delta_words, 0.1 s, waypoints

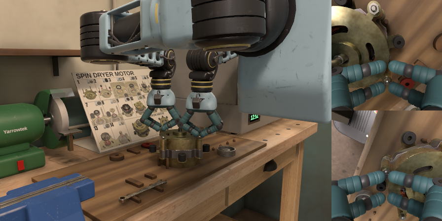R 97 227 808, -1 100 0, -96 -1 27, 3, tips 19 -9 109, 19 10 109, -19 8 109, -19 -10 109. L -13 226 870, 1 100 0, -99 1 11, 2, tips 19 10 109, 19 -8 109, -19 -10 109, -19 10 109. Base. Camera 318, 0 18 98, 100 0 0

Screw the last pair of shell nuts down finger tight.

R right 1 near 3 cw 5 tipright 1 close 3t500500500i500495500m500496500r500503500 L right 1 near 2 cw 5 close 2t500497500i500503500m500503500r500497500 B500500500
